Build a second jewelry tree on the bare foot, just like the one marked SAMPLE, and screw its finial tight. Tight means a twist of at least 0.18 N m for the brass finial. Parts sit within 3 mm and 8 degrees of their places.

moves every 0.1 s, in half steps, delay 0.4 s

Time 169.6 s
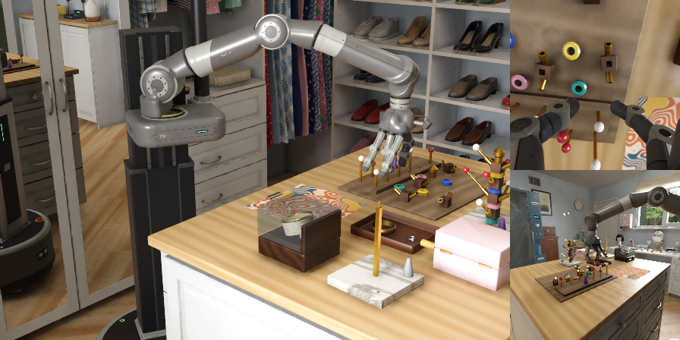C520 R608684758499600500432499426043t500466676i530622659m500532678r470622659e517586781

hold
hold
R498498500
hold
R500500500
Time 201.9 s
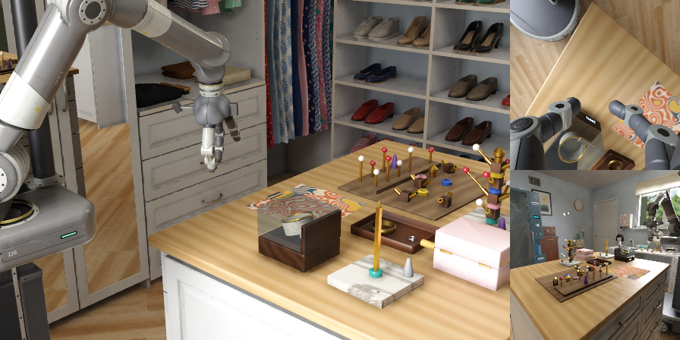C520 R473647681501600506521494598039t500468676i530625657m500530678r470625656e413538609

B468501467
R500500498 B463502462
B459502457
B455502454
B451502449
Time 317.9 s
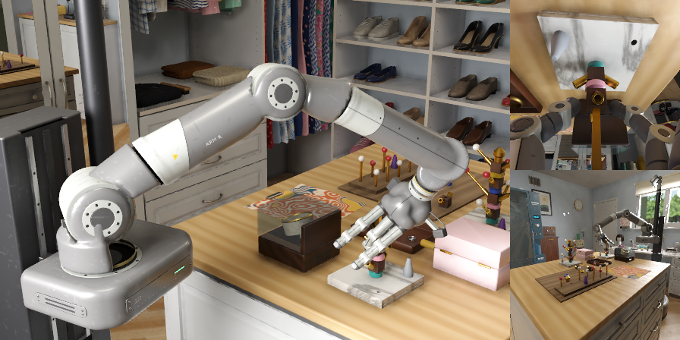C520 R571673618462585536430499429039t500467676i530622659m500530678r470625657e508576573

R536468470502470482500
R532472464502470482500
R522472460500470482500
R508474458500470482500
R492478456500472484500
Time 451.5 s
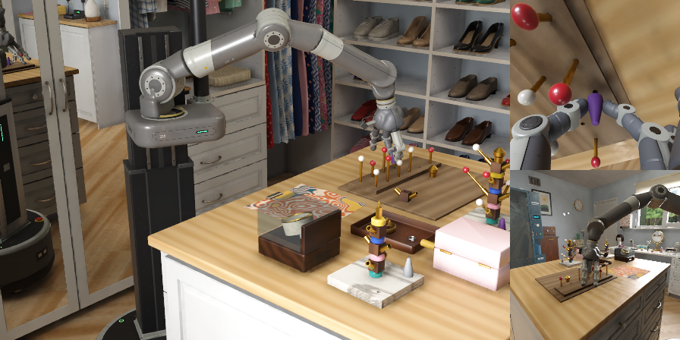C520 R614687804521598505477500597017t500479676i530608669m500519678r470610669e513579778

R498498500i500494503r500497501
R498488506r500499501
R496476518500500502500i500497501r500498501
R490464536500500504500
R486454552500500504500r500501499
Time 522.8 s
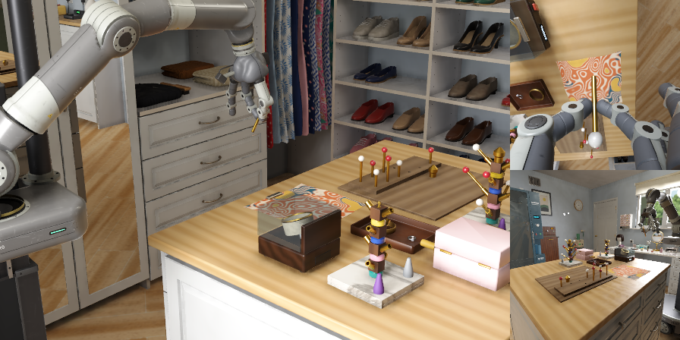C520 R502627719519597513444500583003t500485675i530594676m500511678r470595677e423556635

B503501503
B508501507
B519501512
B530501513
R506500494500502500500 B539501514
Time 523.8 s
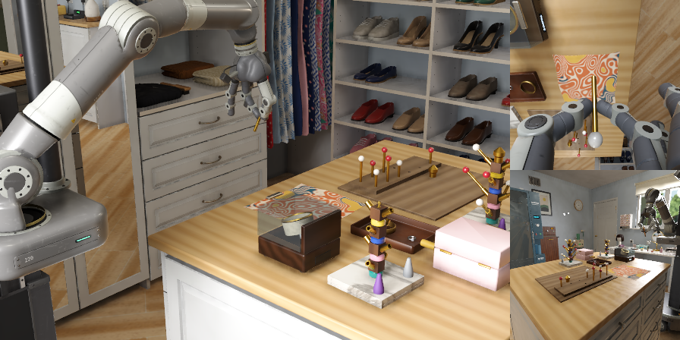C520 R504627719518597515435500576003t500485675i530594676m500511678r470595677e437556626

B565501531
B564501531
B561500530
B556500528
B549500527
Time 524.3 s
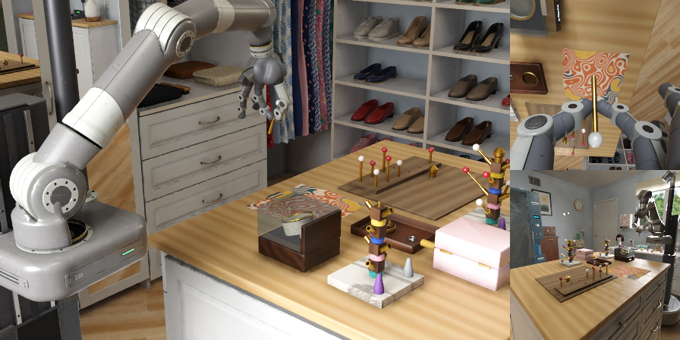C520 R514627713516597517426500567003t500485675i530594676m500511678r470595677e459556613

B541500523
B532499518
R500500500 B522499513
B511499509
hold
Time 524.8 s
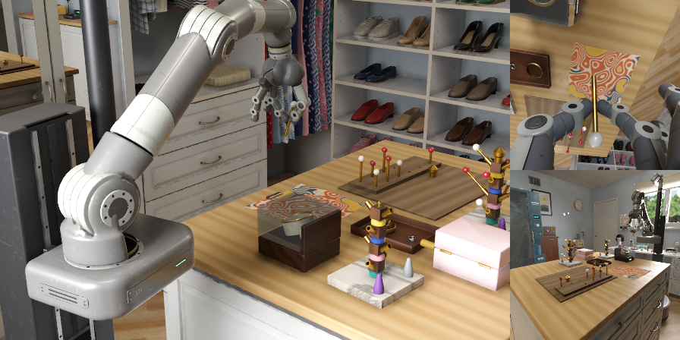C520 R524627709513597519419500558003t500485675i530594676m500511678r470595677e479556603

hold
hold
hold
hold
hold
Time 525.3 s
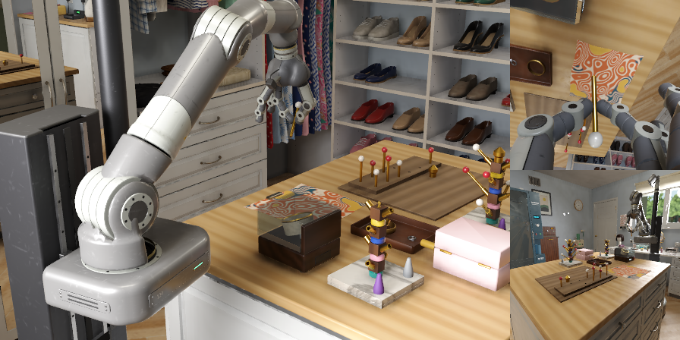C520 R525627709513597519418500557003t500485675i530594676m500511678r470595677e483556602

R510502488498502500500 B500500500
R524506474496506500500
R540518456494510500500
R552530440490512500500
R562538432488514500500
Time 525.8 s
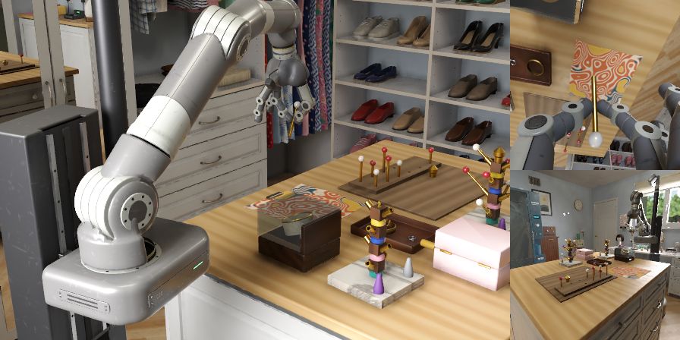C520 R526627708513597518418500557003t500485675i530595676m500511678r470595677e483556602

R566544428486518500500
R566546428486520498500
R564548428484520498500
R564548428484518500500
R566548428484518500500
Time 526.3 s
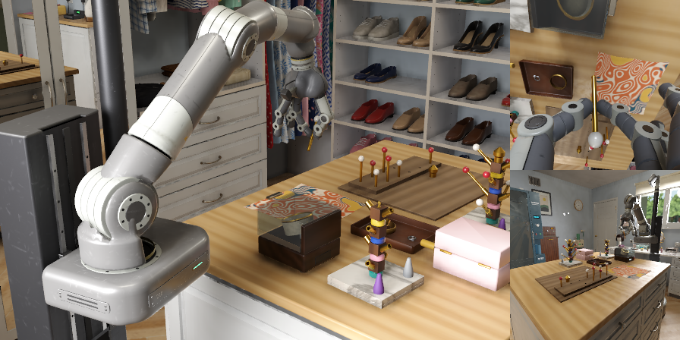C520 R543637689515599506427507568003t500485675i530595676m500511678r470595677e488556598

R566548426484520498500
R562548426484520498500
R562550428484520498500
R562550428484520498500
R562552426484520498500
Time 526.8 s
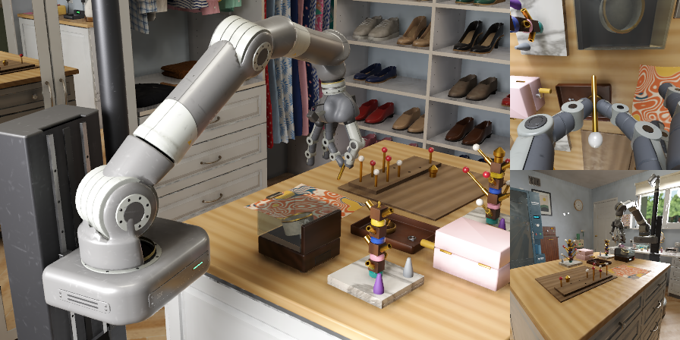C520 R561651669516598488441519579003t500485675i530595676m500511678r470595677e495562597

R560552424486518498500
R556554424486516500500
R550554426486516500500
R534552434488514498500
R516544446492512498500
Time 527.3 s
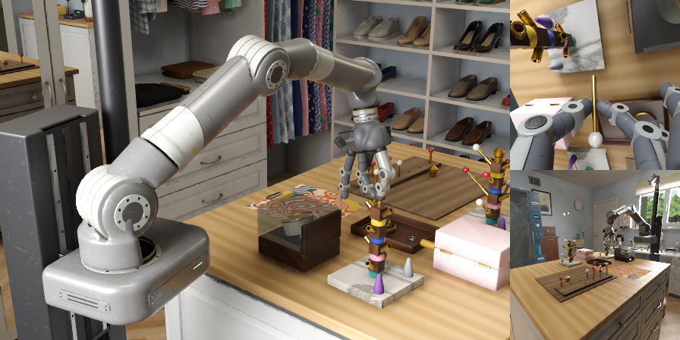C520 R578665648513595472457531585003t500485675i530595676m500511678r470595677e503572598

R498532462
R490520480498502498500
R490508492
hold
hold
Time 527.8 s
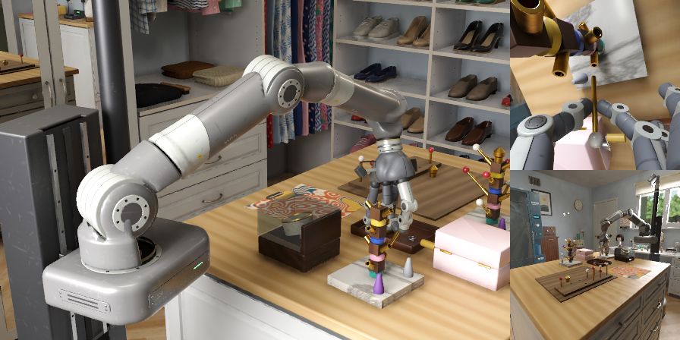C520 R584677634510593463466538586003t500485675i530595676m500511678r470595677e509579596

hold
R496498502504500500500
R494498502506500500500
hold
R498498500502500500500
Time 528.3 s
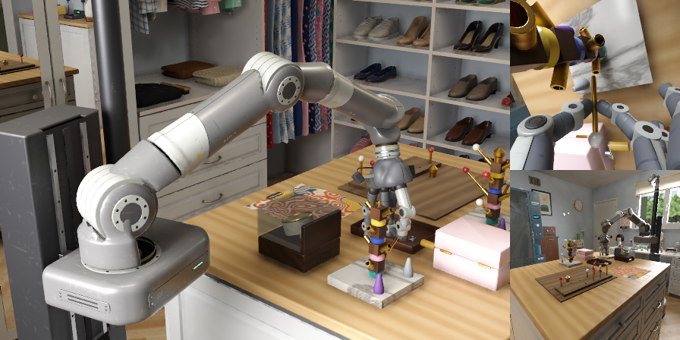C520 R583678633511592463466538586003t500485675i530595676m500511678r470595677e508578596

hold
hold
hold
hold
R500502498500502500500
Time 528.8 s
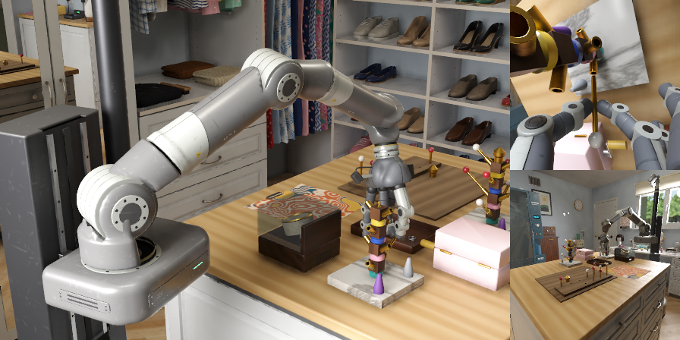C520 R582677634511593466466536587003t500485675i530595676m500511678r470595677e508576594

R500502496
R498504496
R496504494
R494504494
R494504496
R496504496
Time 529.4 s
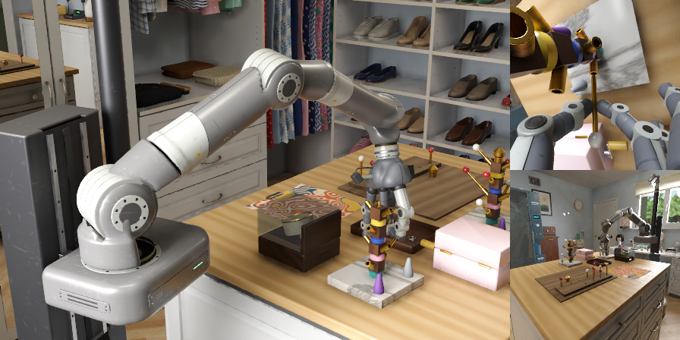C520 R582678633510593466467536587003t500485675i530595676m500511678r470595677e508576594

R496502496
hold
hold
R500500500
hold
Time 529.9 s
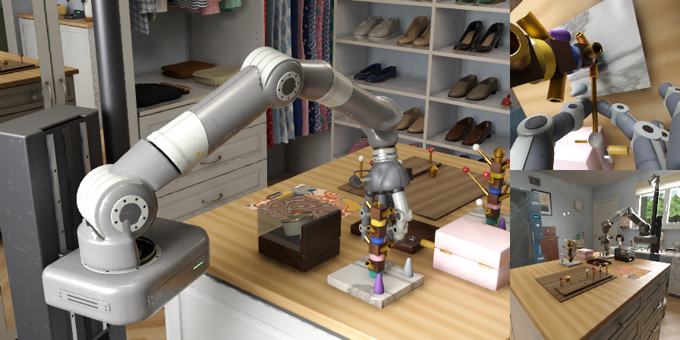C520 R581679632510593466467536587003t500485675i530595676m500511678r470595677e508575593

hold
R496502494502502500500
R494506490502504500500
R494508486504506500500
R492510488504508502500
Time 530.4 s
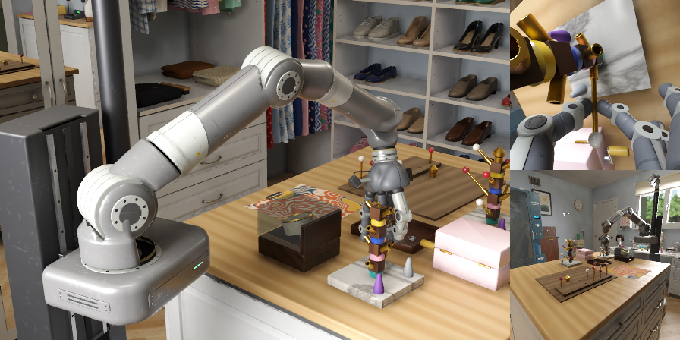C520 R581680632510593466467535587003t500485675i530595676m500511678r470595677e508575593

R494508490502506502500
R496506492502504502500
Rm500488495
hold
R498502498
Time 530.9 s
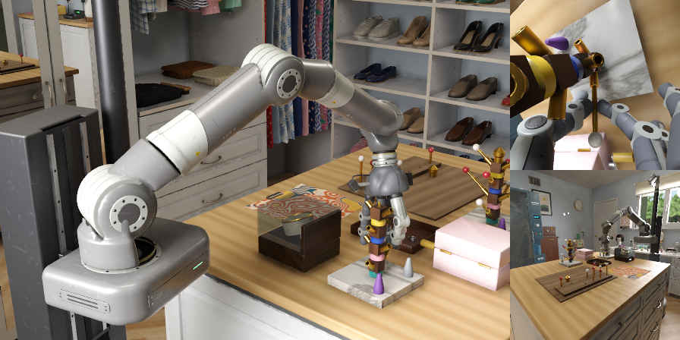C520 R579682629508594468471533590003t500485675i530595676m500511678r470595677e508573591

hold
Rt500505498m500490496
Rt500502500m500497499
Rt500499500m500501500
Rt500498500m500502500
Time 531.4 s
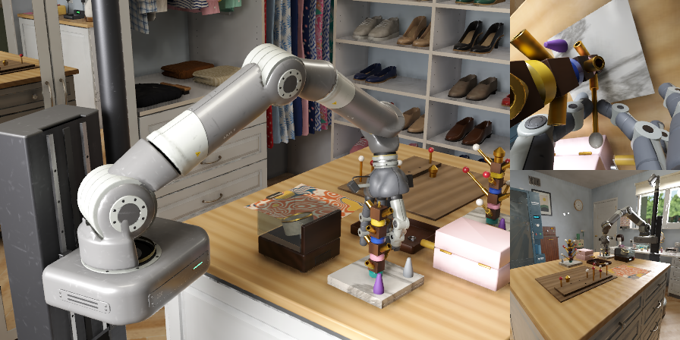C520 R579682629507595468472532590003t500485675i530595676m500512678r470595677e509573590

Rt500496500m500503500
Rt500495500m500504500
Rt500489500i500514493m500512499r500515492
Rt500491500i500520489m500510499r500522487
Ri500522486r500522486
Ri500516489m500502500r500515489
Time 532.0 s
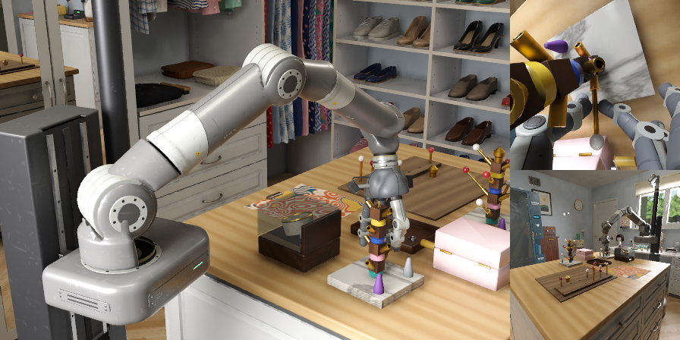C520 R579682628507595468472532590010t500482676i530595676m500515679r470595677e509573590

Ri500512491r500510492
Ri500508494r500507494
hold
hold
R506490506
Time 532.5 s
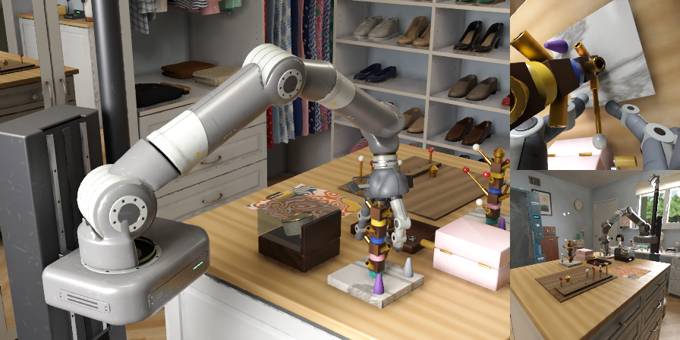C520 R579682628507595468472532590028t500473676i530621661m500525678r470620661e509573590

R512480514502500498500r500501499
R508466522504500496500
R500452530506500494500
R496434538510502490500
R494426546512502488500
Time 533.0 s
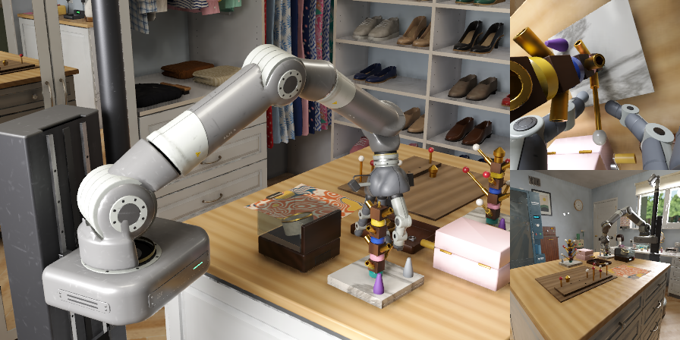C520 R580680630508595469472532590028t500473676i530624657m500524678r470624657e509573591

R490424554514500486500
R484426562516500486500
R476432570516500486500
R472444574516500486500
R472458572514500488500
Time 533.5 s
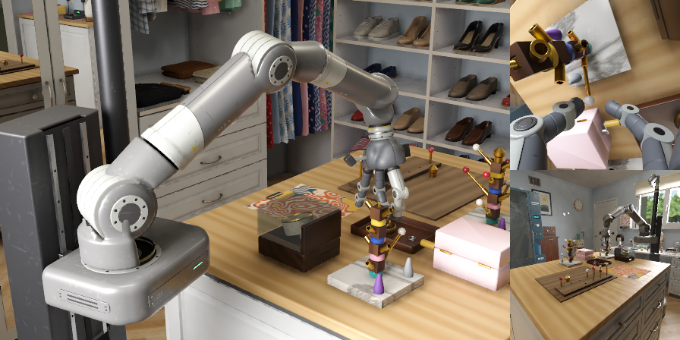C520 R579661644518596480476524594028t500473676i530624657m500524678r470625657e502564590

R476470562510500490500
R484480542506500494500
R490486524504500496500
R496492510
hold
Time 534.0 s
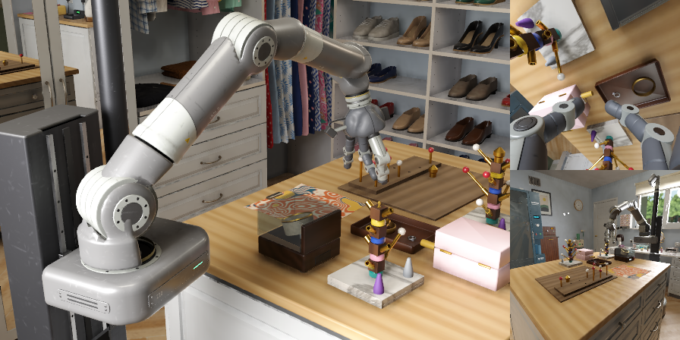C520 R572648662528595491478515596028t500473676i530624657m500524678r470625657e494558592

hold
hold
B497500499
B490500495
B479500489
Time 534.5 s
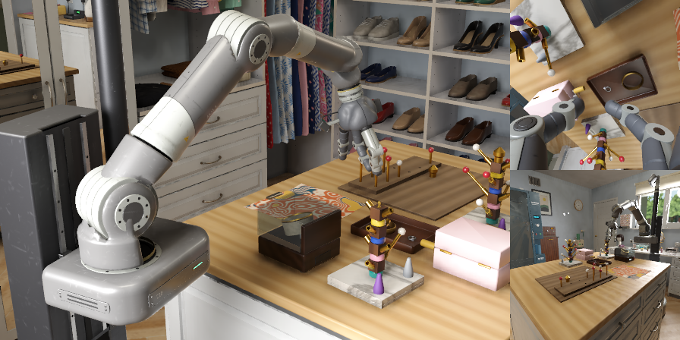C520 R571647664530595493478514597028t500473676i530624657m500524678r470625657e493557593

B469501483
R496498502 B459501478
R500498498 B451501475
B444501471
B439502468
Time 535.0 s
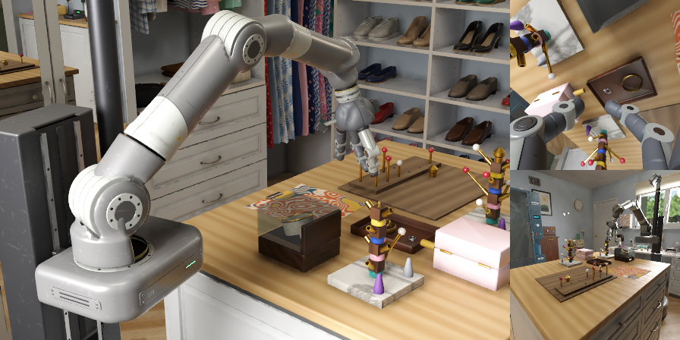C520 R567647663529595491482514597028t500473676i530624657m500524678r470625657e487557595

B435502466
B434502466
B435502467
B438502468
B442502470
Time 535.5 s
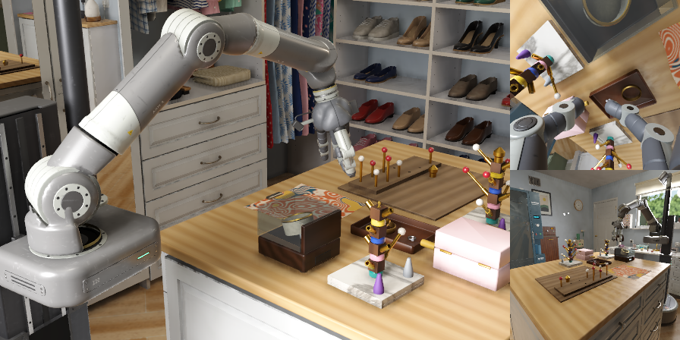C520 R552647663528595488493514599028t500473676i530624657m500524678r470625657e464557604

B448502474
B457501479
B466501484
R502500500 B476501488
B486500493
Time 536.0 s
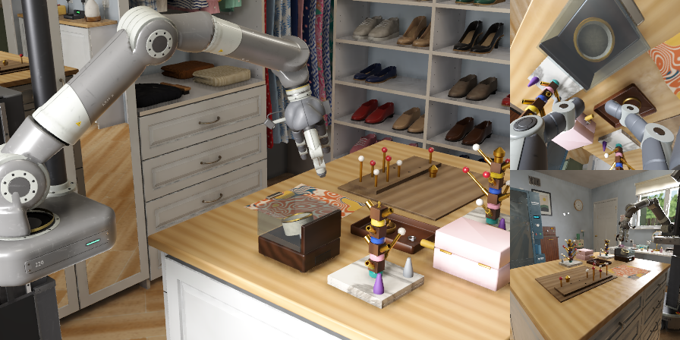C520 R536647664527595485505514599028t500473676i530624657m500524678r470625657e442557616

B495500497
B496500495
B491500488
B485501481
R496498502 B480501476
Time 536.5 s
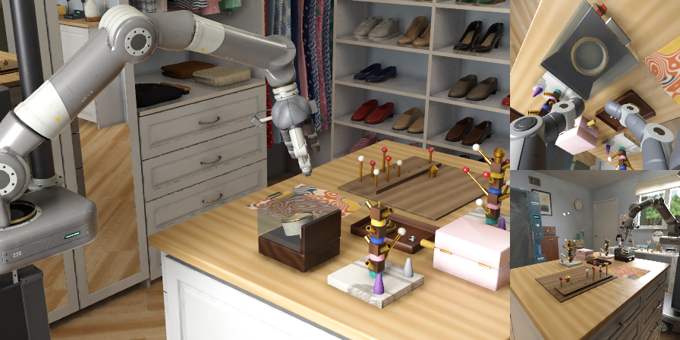C520 R531647666526595484508514599028t500473676i530624657m500524678r470625657e434557622

R500500498 B475501472
B469501466
B464502460
R498498500 B460502454
B456502450
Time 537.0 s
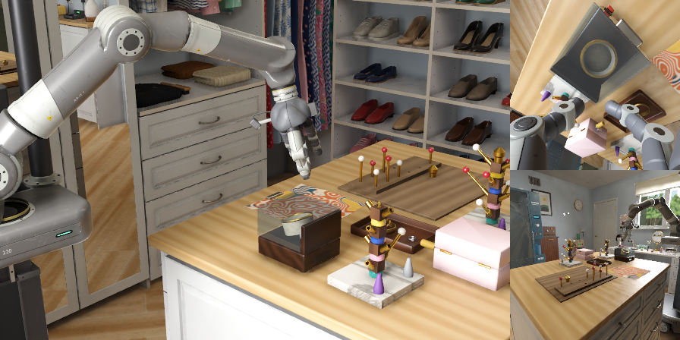C520 R529647657524595482517514597028t500473676i530624657m500524678r470625657e429557622

B452503445
B448503440
R498500498 B444503437
B441504432
B438504427
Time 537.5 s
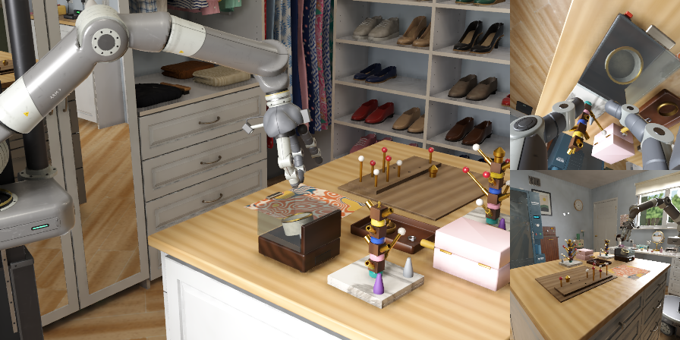C520 R522647643521595478534514593028t500473676i530624657m500524678r470625657e417557626

B436505427
B433505423
B431505422
B430505420
R500500500 B430506418
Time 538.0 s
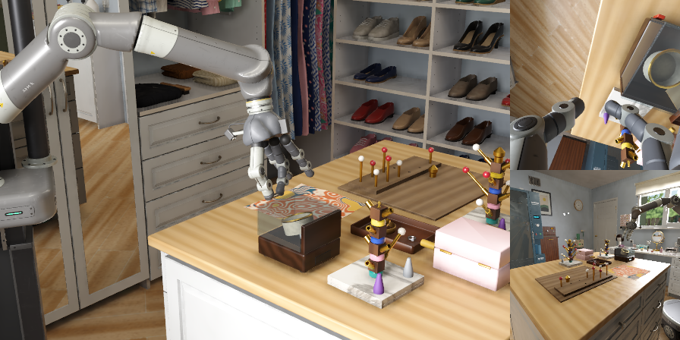C520 R504647622513595473560514579028t500473676i530624657m500524678r470625657e400557636

R500500498 B429506417
B428506418
B429506419
B430506419
B431506421
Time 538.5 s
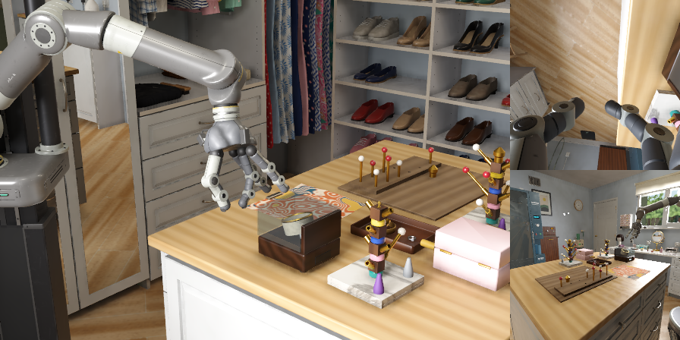C520 R479647607504595470582514556028t500473676i530624657m500524678r470625657e385557652

B432506423
B433505425
B436505428
B439505431
B442504435
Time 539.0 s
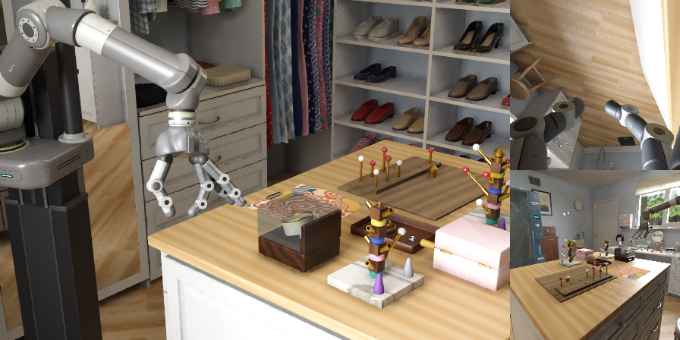C520 R454647600495595470594514530028t500473676i530624657m500524678r470625657e376557673

R500500500 B444504440
B448504443
B453503449
B457502455
R502500500 B461502459
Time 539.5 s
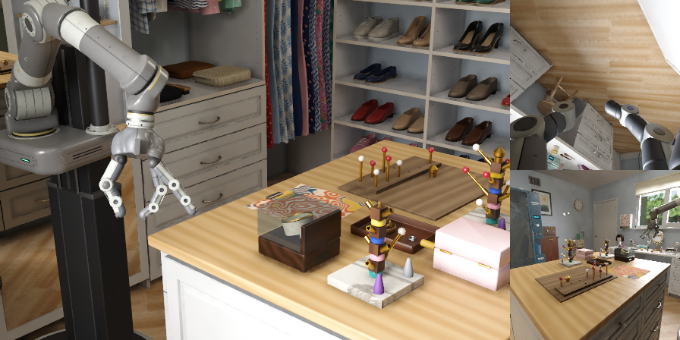C520 R429647602487595472599514503028t500473676i530624657m500524678r470625657e374557692

B465502463
B470501470
B475501477
B480501482
R500500500 B485501487
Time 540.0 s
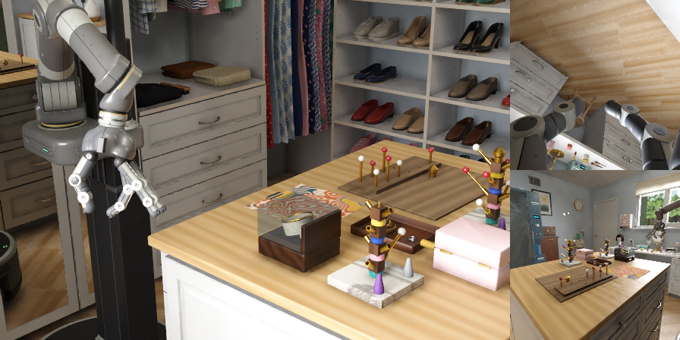C520 R412647606482595475598514484028t500473676i530624657m500524678r470625657e375557706

R502500500 B491500492
hold
B496500503
B488500512
B477500526
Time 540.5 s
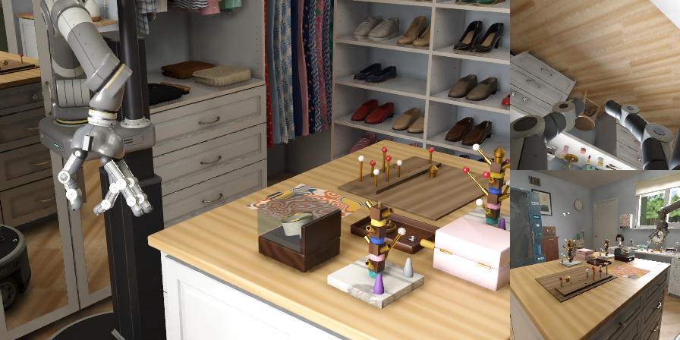C520 R408647610481595477596514477028t500473676i530624657m500524678r470625657e378557711

R510498506 B468499542
B459498556
B451497565
R502498502 B445496572
B441495577
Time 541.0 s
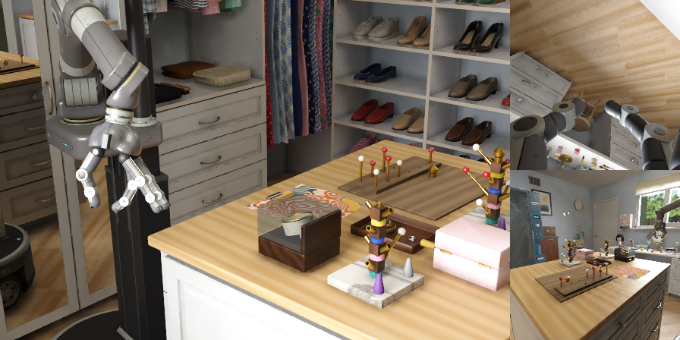C520 R426647617482595476598514483028t500473676i530624657m500524678r470625657e390557717

R502498504 B437494580
B436494579
B436494577
B439494573
B443495567
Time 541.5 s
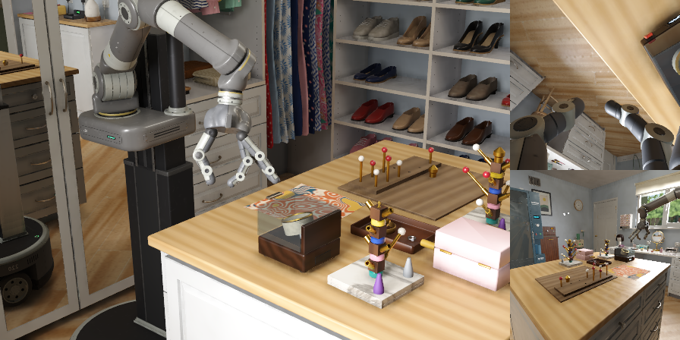C520 R500647663490595472598514512028t500473676i530624657m500524678r470625657e432557745

R496498498 B448496559
B456496550
B464497541
R496500496 B473498528
B483498516
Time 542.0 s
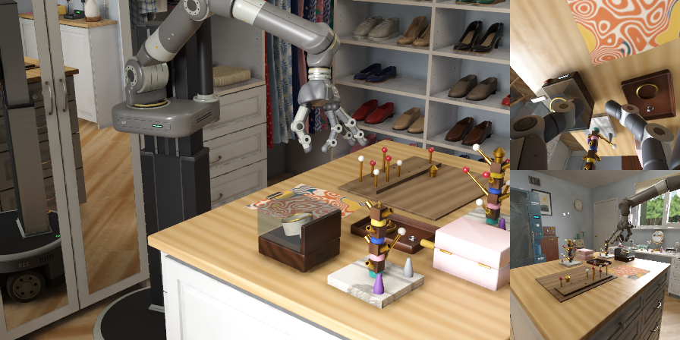C520 R552647723497595469592515538028t500473676i530624657m500524678r470625657e467557784

R494500492 B493498507
hold
hold
hold
R502500504
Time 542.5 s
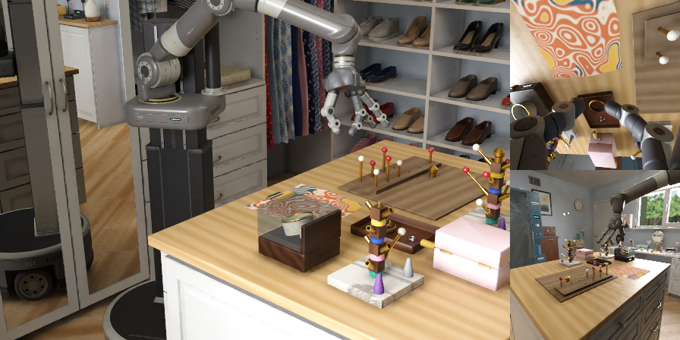C520 R564647743500595469588515545028t500473676i530624657m500524678r470625657e476557802

hold
hold
hold
hold
B502500503
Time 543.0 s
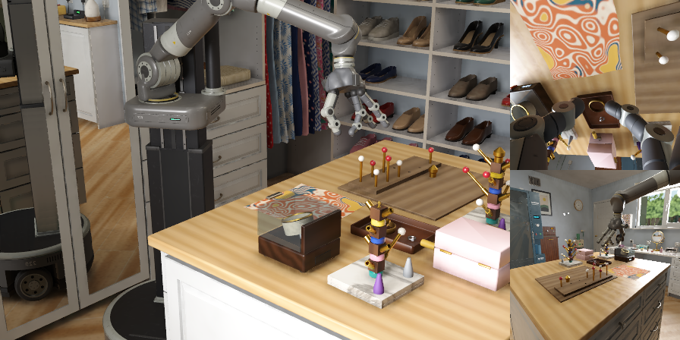C520 R565647743500595470588514545028t500473676i530624657m500524678r470625657e476557802

B508500512
B516500527
R500500498 B524501545
R502500502 B531502560
B536503570
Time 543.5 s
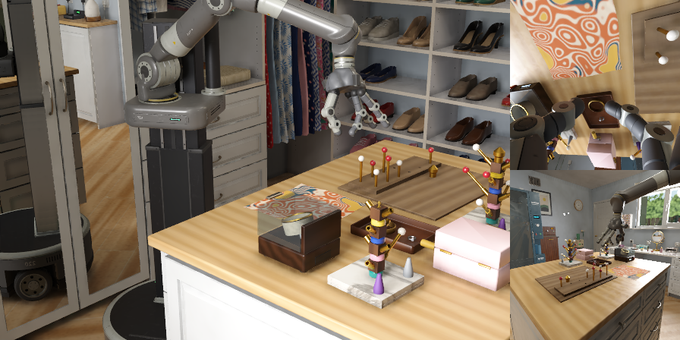C520 R566647743501595469588514546028t500473676i530624657m500524678r470625657e476557801

R502500502 B540504577
B544504581
B545505581
B544505579
B542505573
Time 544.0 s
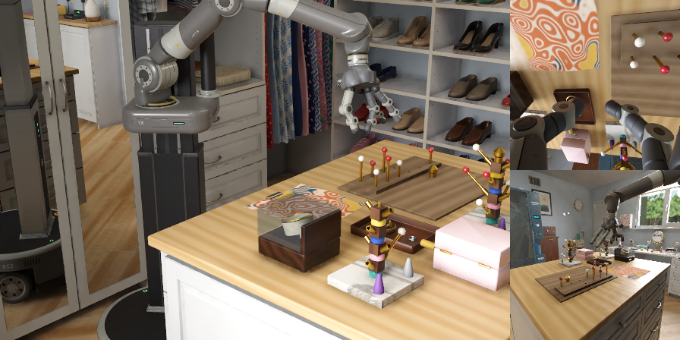C520 R585647759507595471575514564028t500473676i530624657m500524678r470625657e484557796

B539504564
B533504554
R498500498 B526503542
R498500502 B518503527
R498498498 B510502513
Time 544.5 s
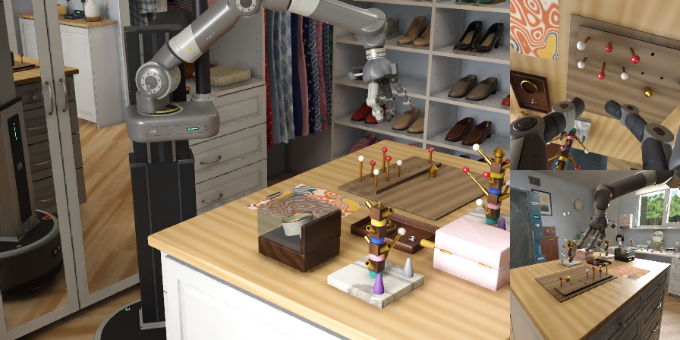C520 R603647784515595473556514582028t500473676i530624657m500524678r470625657e496557792

R498498494
hold
hold
hold
hold
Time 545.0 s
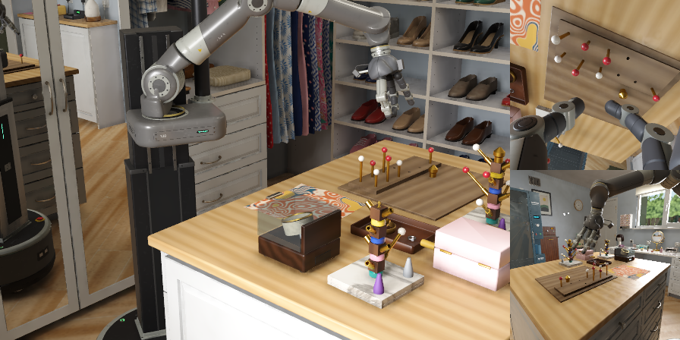C520 R607647790517595474549514586028t500473676i530624657m500524678r470625657e501557791

R510500506500500498500 B500500500
R524502516498500494500
R544516528496500488500
R558532540496500484500
R570544546496500480500
R574550548494500476500
